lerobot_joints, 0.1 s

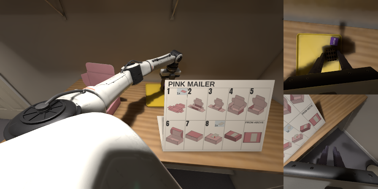R joints 108 50 -90 126 -93 84 -102, 437 -159 959, 37 8 -92, 0 -100 -9, 20. L joints 83 36 -70 39 63 -90 65, 634 468 847, 9 19 -98, 90 -43 0, 53. Torso joints 280. Base. Head 54 38. Camera 120 71 1262, 46 64 -61, 81 -58 0
{"right_j1.pos": 107.9, "right_j2.pos": 50.1, "right_j3.pos": -90.2, "right_j4.pos": 126.4, "right_j5.pos": -93.0, "right_j6.pos": 84.4, "right_j7.pos": -101.8, "right_grip.pos": 16, "left_j1.pos": 82.6, "left_j2.pos": 36.1, "left_j3.pos": -69.6, "left_j4.pos": 39.3, "left_j5.pos": 62.9, "left_j6.pos": -90.2, "left_j7.pos": 65.3, "left_grip.pos": 41, "t1.pos": 280.4, "forward.pos": 0.0, "left.pos": 0.0, "turn_left.pos": 0.0, "pan.pos": 54.5, "tilt.pos": 37.8}

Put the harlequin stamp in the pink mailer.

{"right_j1.pos": 107.9, "right_j2.pos": 50.1, "right_j3.pos": -90.2, "right_j4.pos": 126.4, "right_j5.pos": -93.0, "right_j6.pos": 84.4, "right_j7.pos": -101.8, "right_grip.pos": 16, "left_j1.pos": 82.4, "left_j2.pos": 36.0, "left_j3.pos": -69.5, "left_j4.pos": 39.2, "left_j5.pos": 62.9, "left_j6.pos": -90.0, "left_j7.pos": 65.3, "left_grip.pos": 41, "t1.pos": 280.4, "forward.pos": 0.0, "left.pos": 0.0, "turn_left.pos": 0.0, "pan.pos": 54.4, "tilt.pos": 37.8}
